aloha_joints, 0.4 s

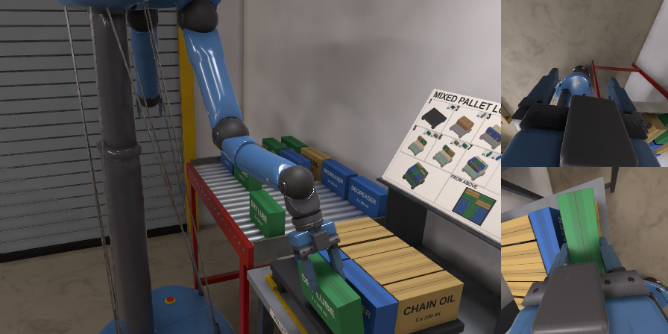R joints 95 29 63 8 -69 9, 51 -831 135, 10 -40 -91, -95 23 -20, 55. L joints 69 21 89 0 -109 1, 251 657 185, 0 0 -100, 94 -34 0, 94. Torso joints 819. Base. Camera -542 -1396 687, 53 77 -34, 83 -56 1
[1.200, 0.361, 1.549, -0.002, -1.910, 0.022, 1.00, 1.666, 0.507, 1.100, 0.145, -1.203, 0.160, 0.58, 0.819, 0.000, 0.000, 0.000]

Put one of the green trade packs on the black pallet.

[1.201, 0.362, 1.547, -0.002, -1.908, 0.021, 1.00, 1.652, 0.526, 0.997, 0.156, -1.116, 0.151, 0.47, 0.819, 0.000, 0.000, 0.000]
